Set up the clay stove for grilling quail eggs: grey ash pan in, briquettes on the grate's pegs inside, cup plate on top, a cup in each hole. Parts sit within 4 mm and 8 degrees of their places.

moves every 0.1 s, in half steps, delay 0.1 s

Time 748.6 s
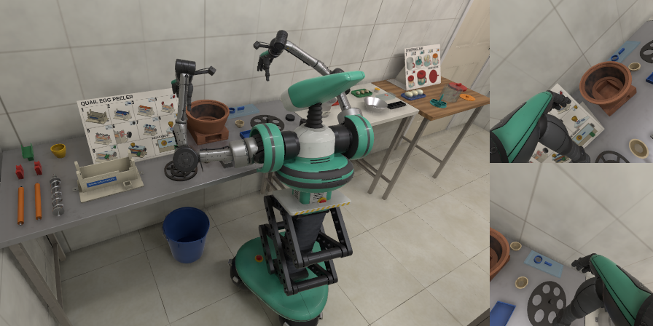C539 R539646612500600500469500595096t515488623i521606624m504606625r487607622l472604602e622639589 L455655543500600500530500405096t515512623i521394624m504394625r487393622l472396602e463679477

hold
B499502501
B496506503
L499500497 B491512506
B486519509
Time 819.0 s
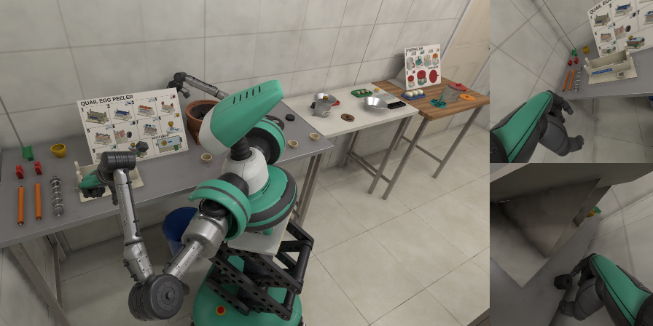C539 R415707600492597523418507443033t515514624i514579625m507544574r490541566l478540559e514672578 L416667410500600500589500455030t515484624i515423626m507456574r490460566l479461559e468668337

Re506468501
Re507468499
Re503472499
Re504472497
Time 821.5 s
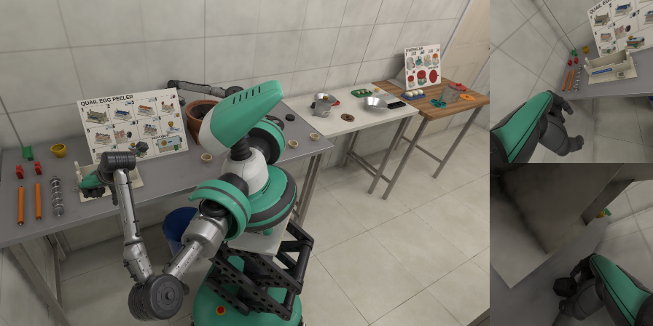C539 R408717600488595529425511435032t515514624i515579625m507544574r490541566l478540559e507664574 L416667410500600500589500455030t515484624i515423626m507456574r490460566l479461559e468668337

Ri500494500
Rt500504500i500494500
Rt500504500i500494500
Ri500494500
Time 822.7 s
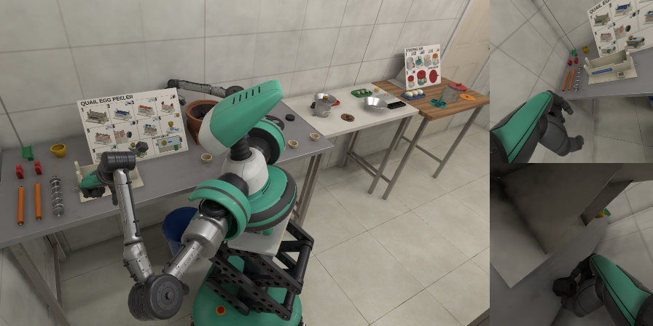C539 R409715600489595528425511435017t515523624i516567625m507544570r490541562l479540556e508663574 L416667410500600500589500455030t515484624i515423626m507456574r490460566l479461559e468668337

R545468506490504497500m500500497r500500497l500500498
R554458508488504496500
R554444508488502498500m500500497r500501497l500500498
R546428506487504500500
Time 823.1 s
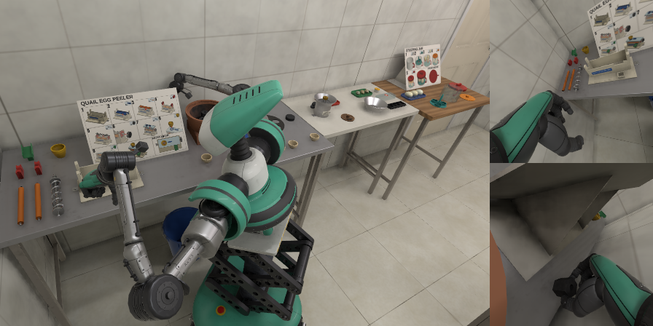C539 R419706602491597522423507436018t515523624i515567625m507544566r490541559l479540554e517661577 L416667411500600500589500455030t515484624i515423626m507456574r490460566l479461559e468668337

R539416507488504501500m500500497r500501498l500501498e528476506
R542410506492502502500e529472502
R550410504495502502500
R567420502500500500500m500501499r500501499l500501499
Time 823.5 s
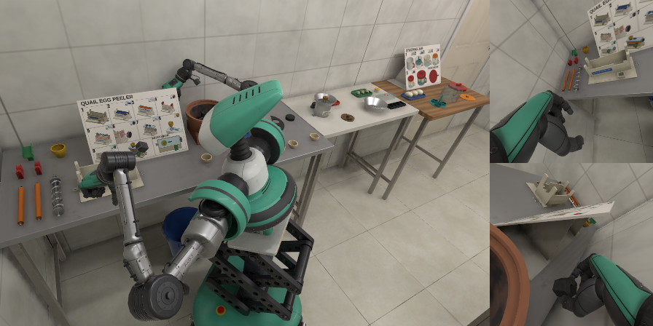C539 R429688602489598516422501438018t515523624i515567625m507544564r490541557l478541552e524656578 L416667410501600500589500455030t515484624i515423626m507456574r490460566l479461559e468668337

R581430497505500498500
R591444490507500499500
R599458480506500501500
R604482471505504503500
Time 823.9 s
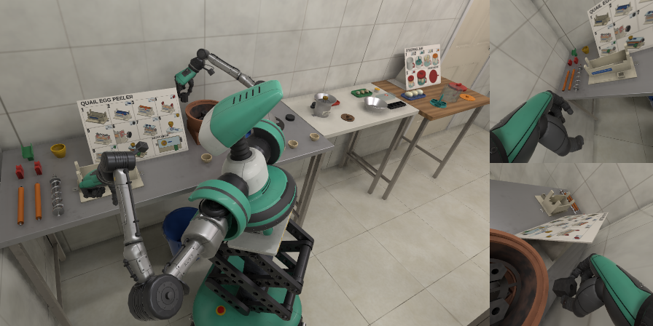C539 R447675600489597520422504438018t515523624i515567625m507545563r490542556l478542551e541659580 L416667410501600501589500455030t515484624i515423626m507456574r490460566l479461559e468668337

R605502465505504503500
R600520465504502502500
R594532468504498500500
R587538476506494497500
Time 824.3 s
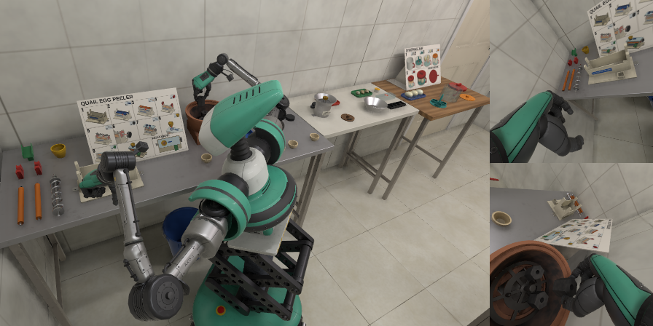C539 R469679593487596525421505439018t515523624i515567625m507545563r490542556l478542551e561673577 L416667410501600501589500455030t515484624i515423626m507456574r490460566l479461559e468668337

R577540482507490495500
R558544488506488494500
R538546493503490495500
R518540496502494496500e517522489
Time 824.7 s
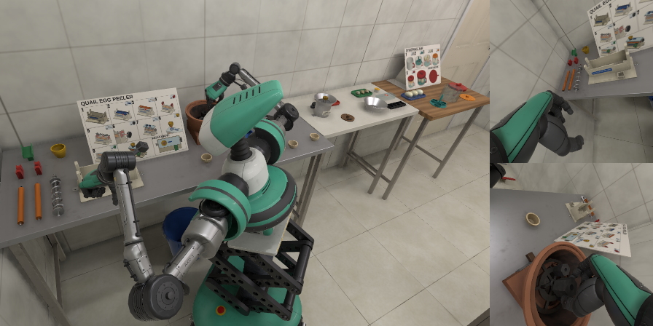C539 R481688590487595528425510434018t515523624i515567625m507545563r490542556l478542551e571681572 L416667410500600500589500455030t515484624i515423626m507456574r490460566l479461559e468668337

R505532498e508518493
R500518500
hold
hold
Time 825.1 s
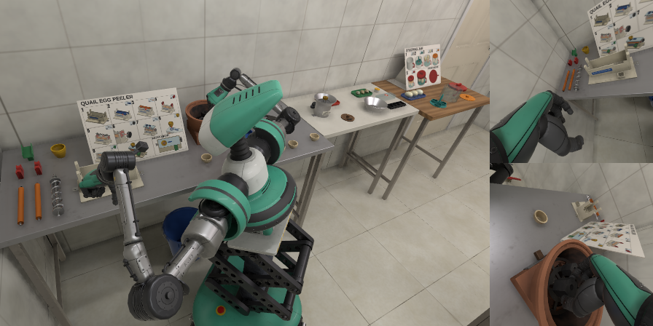C539 R482692590488595528426511433018t515523624i515567625m507545563r490542556l478542551e572684571 L416667410500600500589500455030t515484624i515423626m507456574r490460566l479461559e468668337

hold
R502502501500504500500
R502506501500508500500
R502510501501510498500
R500512500501512498500
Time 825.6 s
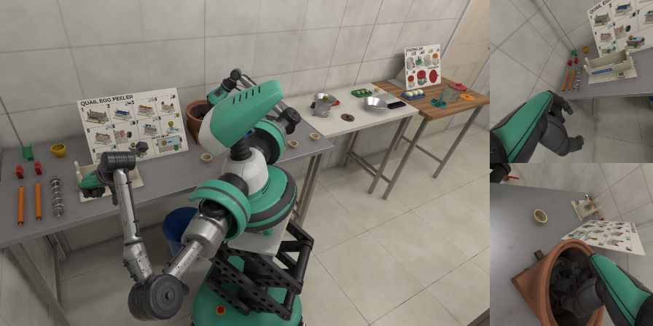C539 R482693590489595529424511436018t515523624i515567625m507545563r490542556l478542551e573684571 L416667410500600500589500455030t515484624i515423626m507456574r490460566l479461559e468668337

R500518500500508500500
R500524500
R500526500
R500522500
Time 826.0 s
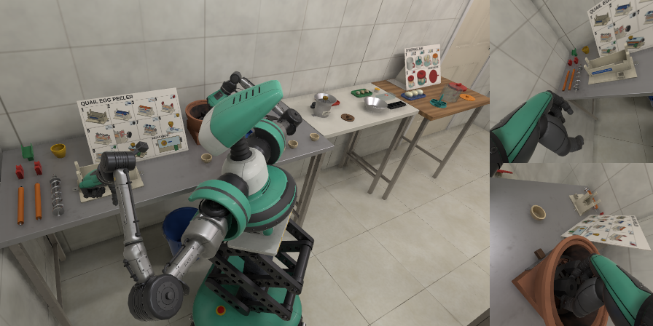C539 R482698590491595529421511440018t515523624i515567625m507545563r490542556l478542551e575685569 L416667410500600500589500455030t515484624i515423626m507456574r490460566l479461559e468668337

R501514498
hold
hold
hold
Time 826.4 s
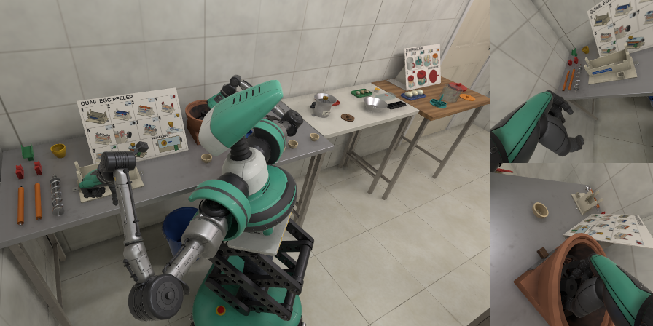C539 R482700590491595529421511440018t515523624i515567625m507545563r490542556l478542551e575686569 L416667410500600500589500455030t515484624i515423626m507456574r490460566l479461559e468668337

Rt501509498i501491498
Rt500499500i500499500
Ri500501500
Rt500499500i500502500
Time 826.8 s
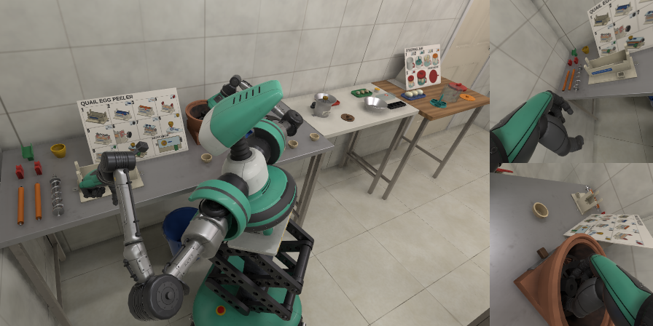C539 R482700590491595529421511440020t515521624i515568625m507545563r490542556l478542551e575686569 L416667410500600500589500455030t515484624i515423626m507456574r490460566l479461559e468668337

Rt500499500i500502500
Rt500498500i500502500
Rt500497500i500502500
Rt500499500i500503500m500500502r500499501l500499501
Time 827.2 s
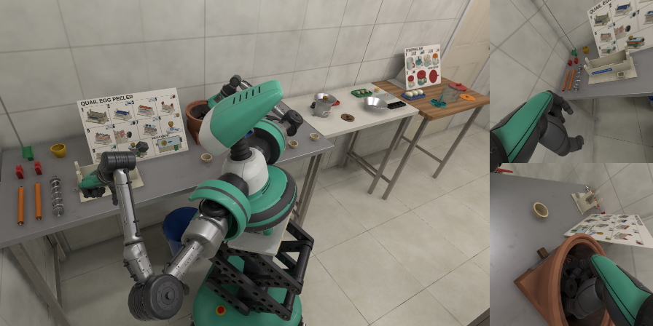C539 R482700590491595529421511440024t515519624i515571625m507545563r490542556l478542551e575686569 L416667410500600500589500455030t515484624i515423626m507456574r490460566l479461559e468668337

Rt500501500i500503500m500499505r500499504l500500503
Rm500498507l500499504
R502490501m499499507r500499507l501498506
R501474503m499500506l501498503
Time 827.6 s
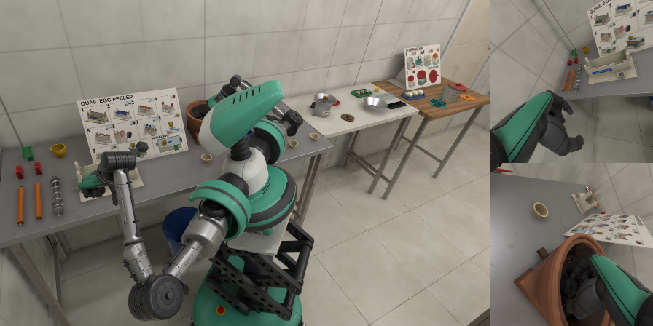C539 R483700590491595529421511440024t515520624i514574626m507543570r490541561l478540556e575686569 L416667410500600500589500455030t515484624i515423626m507456574r490460566l479461559e468668337

R499452502r500499504l500500502
R500432500r500500502l500500502
R514428507498504499500m500500501
R536444517496510500500
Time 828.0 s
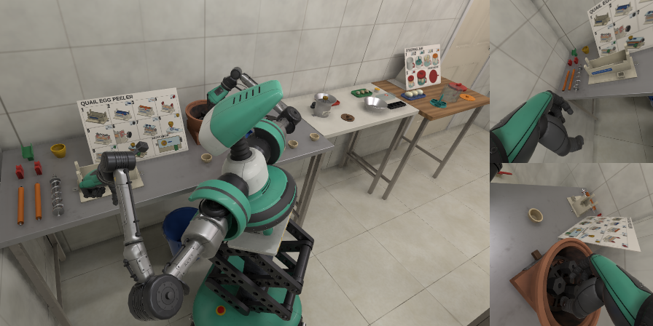C539 R484687591491595529420511440024t515520624i515574626m506543573r490540566l478540559e572682572 L416667410500600500589500455030t515484624i515423626m507456574r490460566l479461559e468668337

R558462531491516500500l501499501
R580474542489520499500
R592484549487522500500
R596490549487522500500e532510478
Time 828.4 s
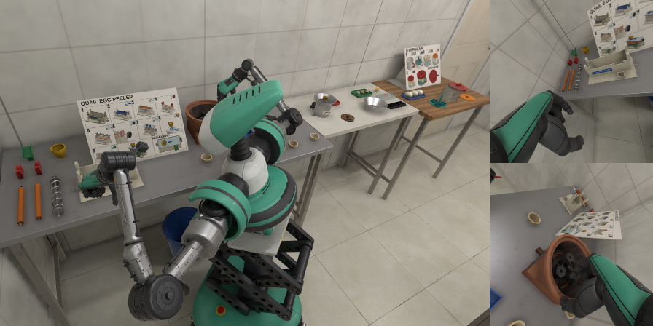C539 R500681598494597523413506451024t515520624i515574626m506543574r490540566l479539560e576685569 L416667410500600501589500455030t515484624i515423626m507456574r490460566l479461559e468668337

R596498549487524500500e536508474
R595508548487524500500e540500471
R593520547488522501500e547488466
R593528547488522501500e549484463
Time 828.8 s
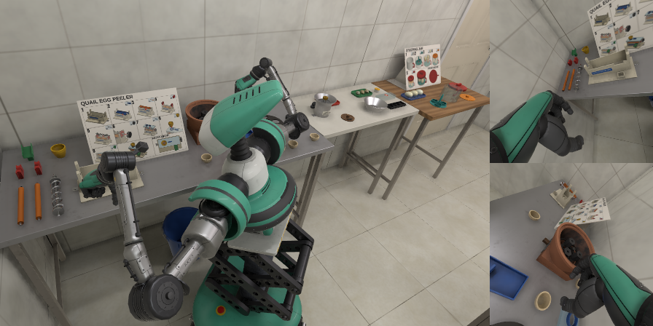C539 R520683608496599513406501466024t515520624i515574626m506543574r490540566l479539560e584685562 L416667410501600501589500455030t515484624i515423626m507456574r490460566l479461559e468668337

R590536548490522502500e538494466
R588544547489522503500e527506474
R585552545489520503500e519510474
R581560543489518503500
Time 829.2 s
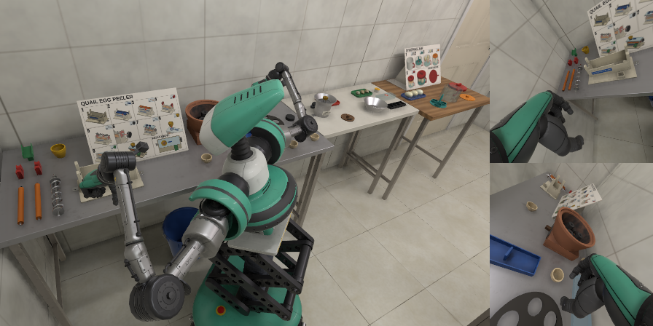C539 R539692617495600505402496482024t515520624i515574626m506543574r490540566l479539560e591685555 L416667410500600500589500455030t515484624i515423626m507456574r490460566l479461559e469667337

R574558539492516502500
R565552532494514503500
R549542523495512502500
R531528514497508501500
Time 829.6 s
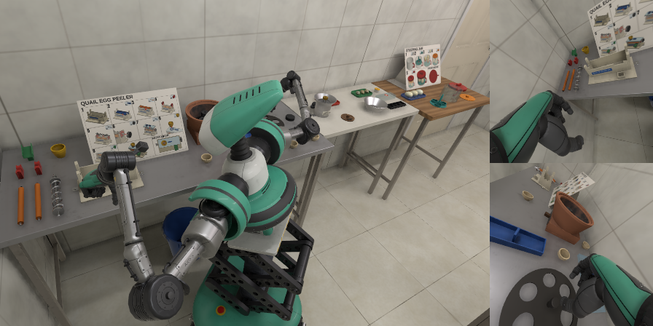C539 R553703624492600500401492493024t515520624i515574626m506543574r490540566l479539560e592686553 L416667410500600501589500455030t515484624i515423626m507456574r490460566l479461559e468668337

R516516508498504499500
hold
hold
hold
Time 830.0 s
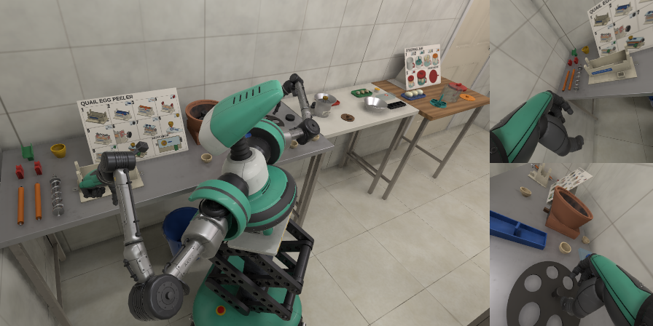C539 R555705625492600499400492495024t515520624i515574626m506543574r490540566l479539560e593687553 L416667410500600500589500455030t515484624i515423626m507456574r490460566l479461559e468668337

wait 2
Rt500497501i501504501m500500505
Rt500487502i502514502m499505523
Rt500476501i505524500m498529544
Rt501474498i504524498m499552544
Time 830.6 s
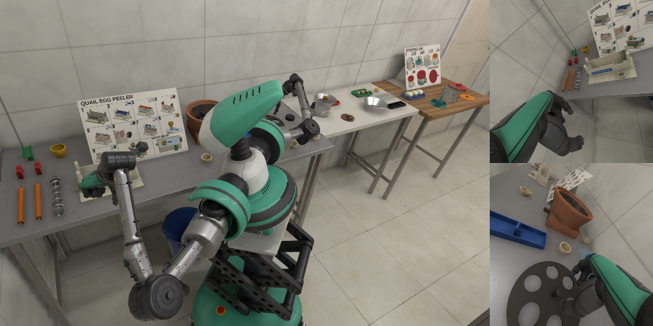C539 R555705625492600499400492495048t514506626i517589627m505549600r490540566l479539560e593687553 L416667410500600500589500455030t515484624i515423626m507456574r490460566l479461559e468668337

Rt501481497i507517497m501554525
hold
Rm502516499
hold
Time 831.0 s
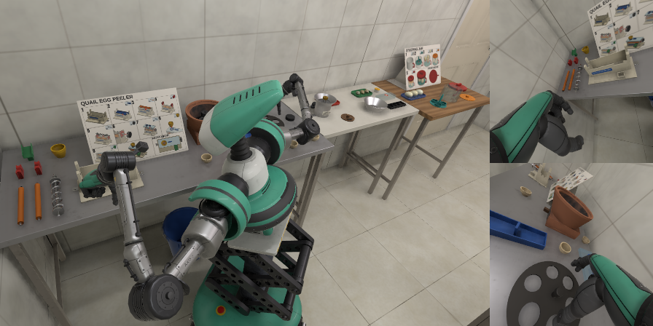C539 R555705625492600499400492495096t515488623i524606624m506603625r490540566l479539560e593687553 L416667410500600500589500455030t515484624i515423626m507456574r490460566l479461559e468668337

R500502500t500502501i500497501m500497500
R499516502t500508501i500492501m500489500
R501534503t500511501i500489501m500487500
R501550503t500513501i500488500m500488500
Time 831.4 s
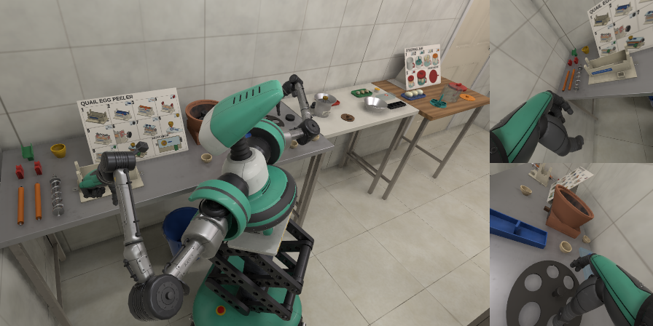C539 R555709625492600499400492495088t515494624i524597626m506595625r490540566l479539560e593688553 L416667410500600500589500455030t515484624i515423626m507456574r490460566l479461559e468668337

R499558502i500489500m500488501
R500550500i500489500m500488500
R501534498t500503498i500489500m500488500
R501516498t500508500i500489500m500490500
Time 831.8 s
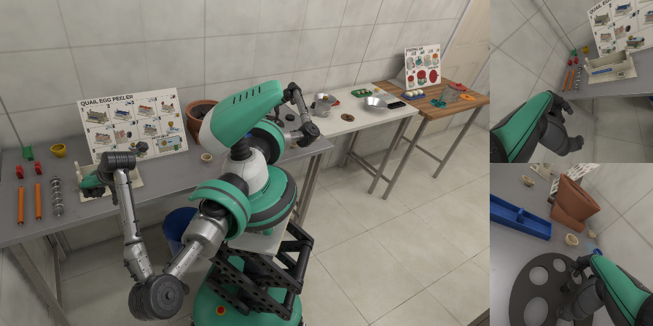C539 R555719625492600499400492495063t515504625i524583626m506580625r490540566l479539560e593690551 L416667410500600500589500455030t515484624i515423626m507456574r490460566l479461559e468668337

R500504500t500511500i500494500m500495500
Rt500511500i500495500m500497500
Rt500510500i500496500
Rt500502499i500495499m500496499l500500499
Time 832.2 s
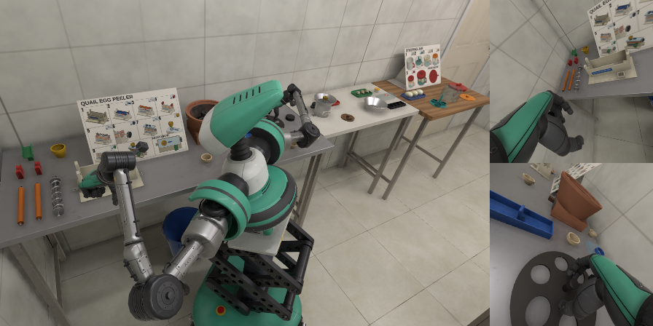C539 R555720625492600499400492495043t515517625i524575626m506574625r490540566l479539560e593691551 L416667410500600500589500455030t515484624i515423626m507456574r490460566l479461559e468668337

Rt500501500i500499500m500499500l500501500
Rt500504500i500497500m500497500
Ri500496500m500496500
Rt500505500i500495500m500495500
Rt499505500i500495500m500495500l500499500
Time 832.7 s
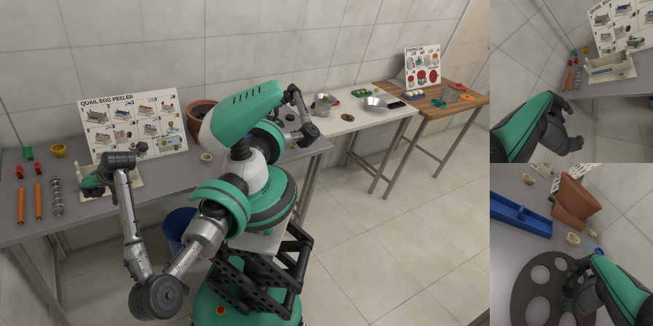C539 R555720625492600499400492495033t516521625i524570625m506569625r490540566l479540560e593691551 L416667410500600500589500455030t515484624i515423626m507456574r490460566l479461559e468668337

Rt499505500i500495500m500495500
Rt500505500i500495500m500495500
Rt500505500i500495500m500495500
Rt500505500i500495500m500495500
